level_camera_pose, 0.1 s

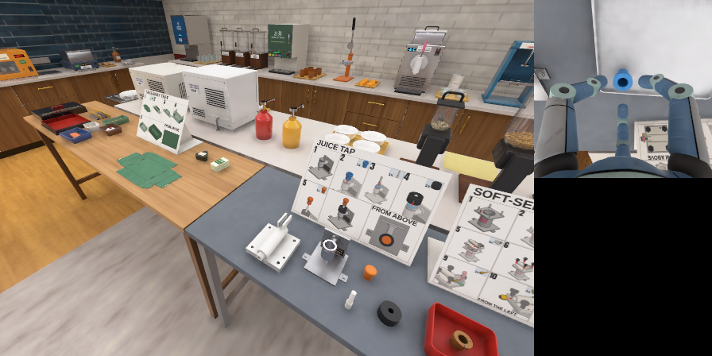R 767 549 -30, 0 100 0, -43 0 90, 52, tips 0 -34 147, 29 17 146, -29 17 147. Base. Camera 622, 0 59 81, 100 0 0
R692637242500600500457500590052t500500500i500500500m500500500 B500500500

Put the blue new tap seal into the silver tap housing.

R691638242500600500457500590052i501501500
